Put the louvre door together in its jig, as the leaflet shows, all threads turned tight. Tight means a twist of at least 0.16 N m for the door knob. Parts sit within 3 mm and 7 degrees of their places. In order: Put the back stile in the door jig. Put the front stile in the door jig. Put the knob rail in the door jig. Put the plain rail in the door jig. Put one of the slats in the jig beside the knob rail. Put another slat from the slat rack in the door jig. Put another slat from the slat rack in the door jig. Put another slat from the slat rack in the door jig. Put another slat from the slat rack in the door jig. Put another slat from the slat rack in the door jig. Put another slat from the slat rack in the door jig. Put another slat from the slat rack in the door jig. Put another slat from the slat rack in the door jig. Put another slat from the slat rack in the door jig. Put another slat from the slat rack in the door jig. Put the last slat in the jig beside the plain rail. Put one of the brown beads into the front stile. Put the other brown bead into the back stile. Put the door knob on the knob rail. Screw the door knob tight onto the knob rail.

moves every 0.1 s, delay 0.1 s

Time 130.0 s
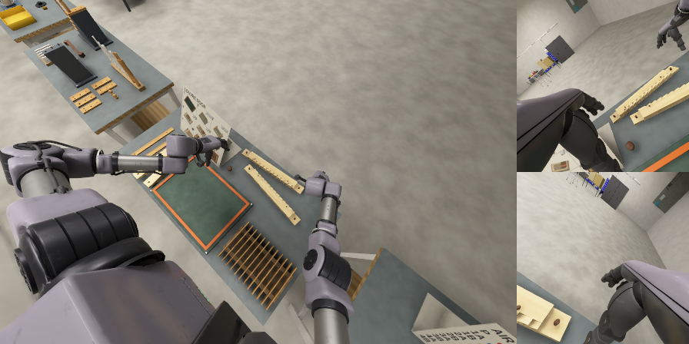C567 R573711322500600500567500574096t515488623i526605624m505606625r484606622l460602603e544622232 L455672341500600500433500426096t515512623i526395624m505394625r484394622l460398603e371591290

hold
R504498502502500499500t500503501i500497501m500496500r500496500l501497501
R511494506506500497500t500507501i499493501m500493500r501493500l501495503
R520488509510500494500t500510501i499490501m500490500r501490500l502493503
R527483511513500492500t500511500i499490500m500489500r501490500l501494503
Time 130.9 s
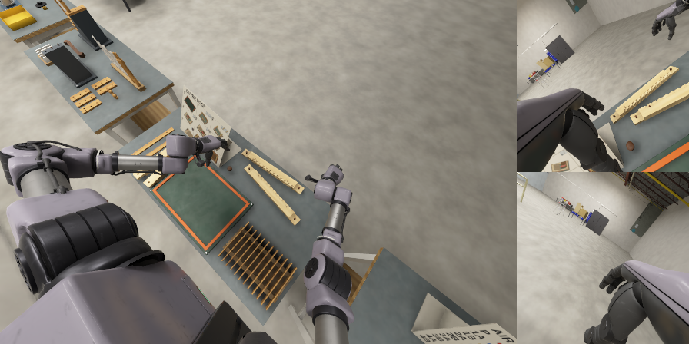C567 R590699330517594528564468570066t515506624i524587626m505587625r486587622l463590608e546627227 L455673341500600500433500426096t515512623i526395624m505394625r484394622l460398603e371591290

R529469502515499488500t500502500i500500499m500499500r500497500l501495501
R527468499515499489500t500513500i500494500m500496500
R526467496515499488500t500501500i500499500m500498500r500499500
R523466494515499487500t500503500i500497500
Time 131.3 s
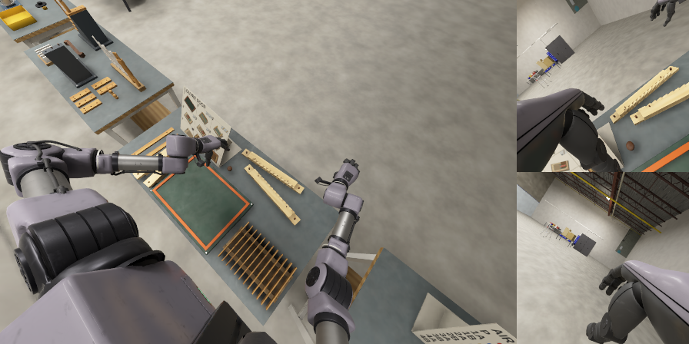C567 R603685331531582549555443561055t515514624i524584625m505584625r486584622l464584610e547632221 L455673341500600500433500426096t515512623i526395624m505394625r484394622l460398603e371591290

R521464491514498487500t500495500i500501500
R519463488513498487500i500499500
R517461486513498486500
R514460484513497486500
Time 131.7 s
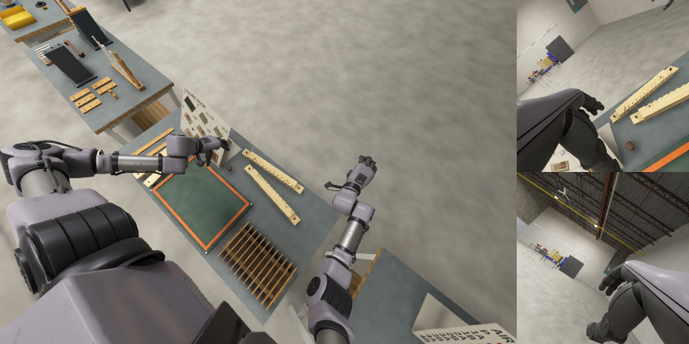C567 R612669328544563564540422548057t515511624i524583625m505583625r486584622l464584610e548636214 L455673341500600500433500426096t515512623i526395624m505394625r484394622l460398603e371591290

R511461481512497486500
R508460479511498485500
R505459477511497484500
R502460475510496485500i500501500
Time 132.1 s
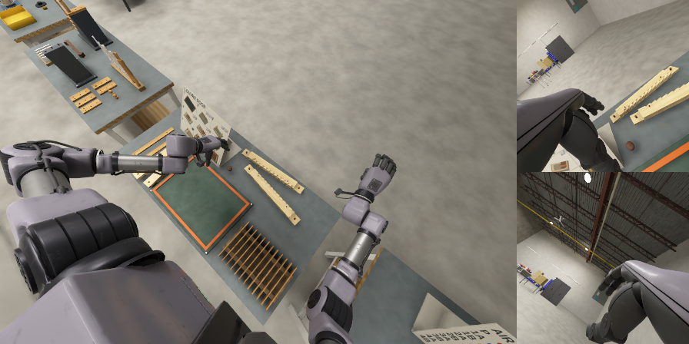C567 R617651320552540575520408535058t515510624i524583625m505583625r486584622l464584610e549640206 L455673341500600500433500426096t515512623i526395624m505394625r484394622l460398603e371591290

R498461472509495485500
R493463470508493485500
R489465466506491485500
R487470462503490487500
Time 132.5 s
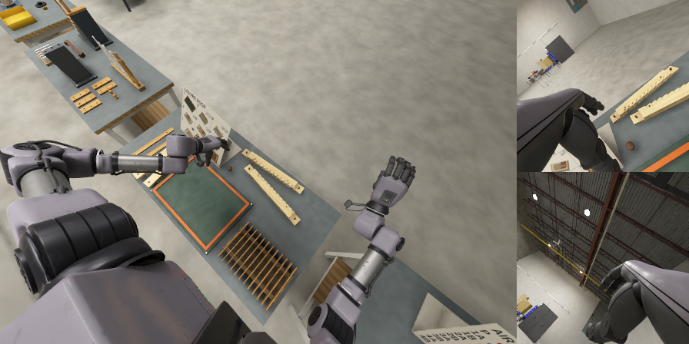C567 R615633308551517584495403523058t515510624i524583625m505583625r486584622l464584610e549645195 L455672341500600500433500426096t515512623i526395624m505394625r484394622l460398603e371591290

R485475462499490489500
R485480464496490492500
R487485467494491496500
R491489472493493499500
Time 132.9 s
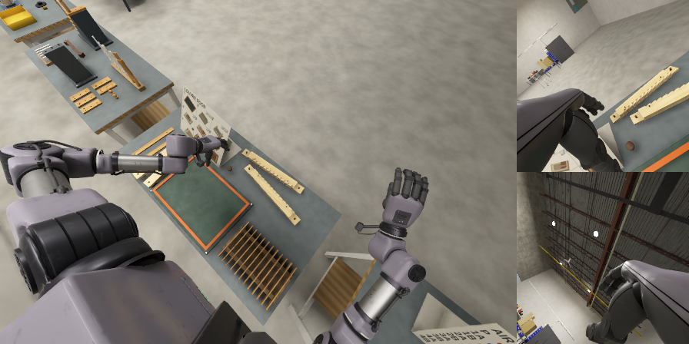C567 R608623292540513591477406524058t515510624i524584625m505583625r486584622l464584610e549648178 L455673341500600500433500426096t515512623i526395624m505394625r484394622l460398603e371591290

R493490474492495500500
R495492476492497502500
R498492477492498504500
R501492478493500505500
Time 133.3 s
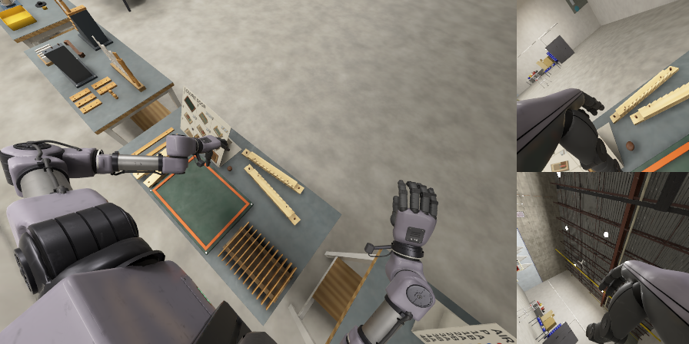C567 R605619280533525591476409534058t515510624i524584625m505583625r486584622l464584610e549648166 L455673341500600500433500426096t515512623i526395624m505394625r484394622l460398603e371591290

R503493480493501506500
R503496481492502508500
R505502483490503509500
R506508485488503510500
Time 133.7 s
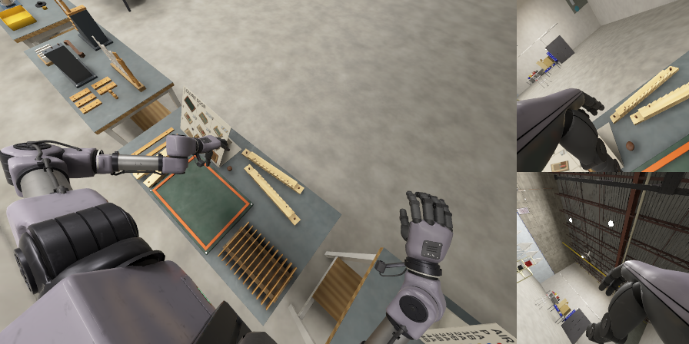C567 R606617271531539587486412545058t515510624i524584625m505583625r486584622l464584610e550647159 L455673341500600500433500426096t515512623i526395624m505394625r484394622l460398603e371591290

R508512486487504512500
R509516487487506512500
R509518488487507512500
R509518487487508512500
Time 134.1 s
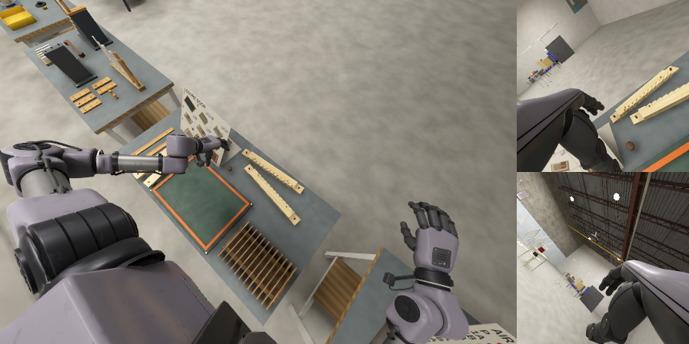C567 R610624265528560575504421562058t515510624i524584625m505583625r486584622l464584610e550647157 L455673341500600500433500426096t515512623i526395624m505394625r484394622l460398603e371591290

R510518486487509511500
R509518485488510510500
R509518484488510511500
R508518483488510510500
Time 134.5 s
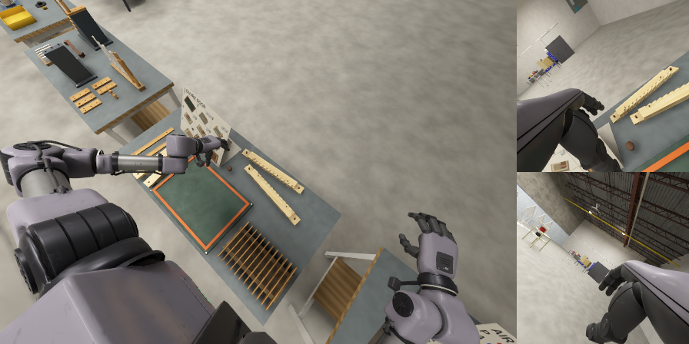C567 R614633258525577558526437573058t515510624i524584625m505583625r486584622l464584610e549647157 L455672341500600500433500426096t515512623i526395624m505394625r484394622l460398603e371591290

R507517482489511509500
R505517481489511510500
R505517479488512510500
R505516478488511509500
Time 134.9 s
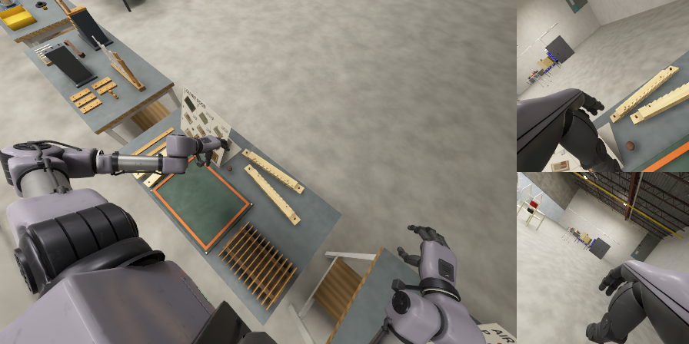C567 R617641249520589540546455576058t515510624i524584625m505583625r486584622l464584610e549647156 L455673341500600500433500426096t515512623i526395624m505394625r484394622l460398603e371591290

R501518478487510509500
R499519477486510509500
R495519477486508509500
R491519476485505510500
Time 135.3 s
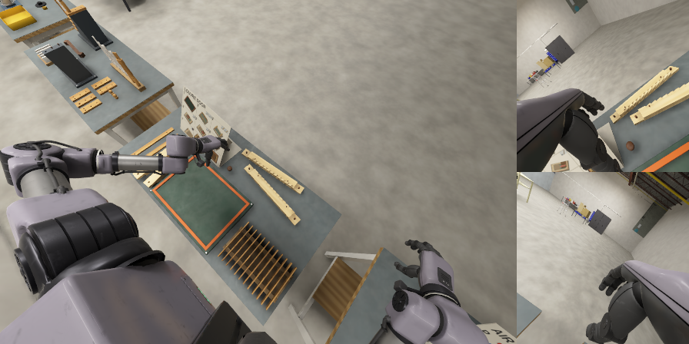C567 R617649238512597520563477574058t515510624i524584625m505583625r486584622l464584610e549647157 L455672341500600500433500426096t515512623i526395624m505394625r484394622l460398603e371591290

R490516479486502509500
R492512485489501507500
R495507491493501504500
R497503496
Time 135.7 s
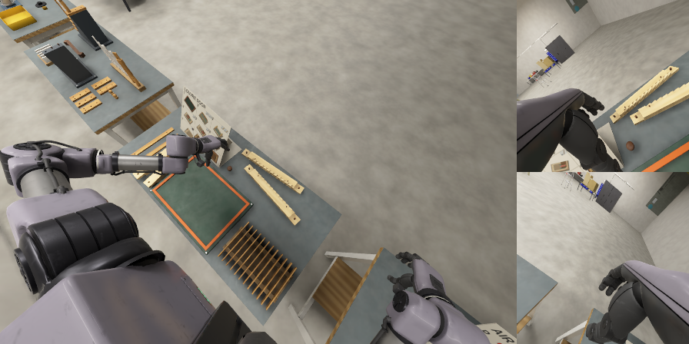C567 R612656229500600502567498574058t515510624i524584625m505583625r486584622l464584610e550647156 L455673341500600500433500426096t515512623i526395624m505394625r484394622l460398603e371591290

hold
hold
hold
B500500502
B501499506
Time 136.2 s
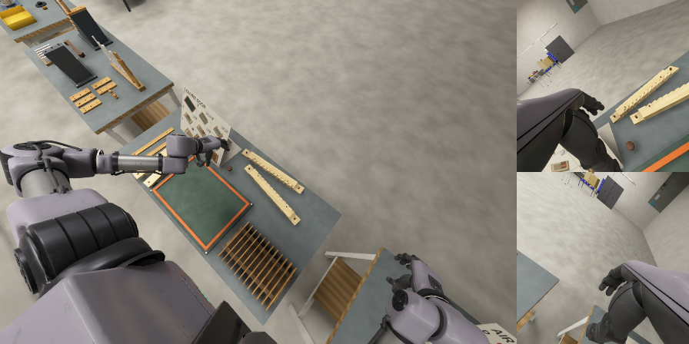C567 R612656229500600500567500574058t515510624i524584625m505583625r486584622l464584610e549647157 L455673341500600500433500426096t515512623i526395624m505394625r484394622l460398603e371591290

B501498513
B501498519
B502497526
B503496531
